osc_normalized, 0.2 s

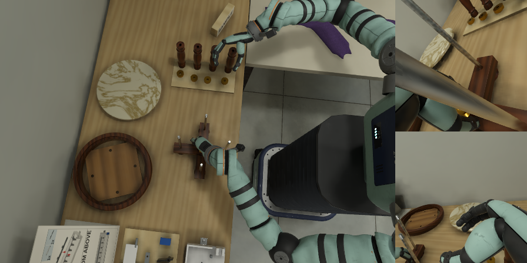R 516 -241 1027, 17 80 -58, 98 -21 0, 46, tips 13 10 104, 18 68 106, 3 68 105. L 556 -9 830, 0 0 -100, -79 62 0, 37, tips 13 -15 105, 17 -64 105, 4 -64 105. Base. Camera 572 194 1841, 1 -25 -97, -99 -10 2

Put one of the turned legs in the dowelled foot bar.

[-0.049, -0.118, 0.000, 0.009, -0.004, -0.102, -0.14, 0.000, 0.000, 0.000, 0.000, 0.000, 0.000, 0.000, 0.000, 0.000, 0.002, 0.001, 0.132, 0.000, 0.000, 0.000, 0.08, 0.000, 0.000, 0.000, 0.000, 0.000, 0.000, 0.000, 0.000, 0.000, 0.000, 0.000, 0.000]
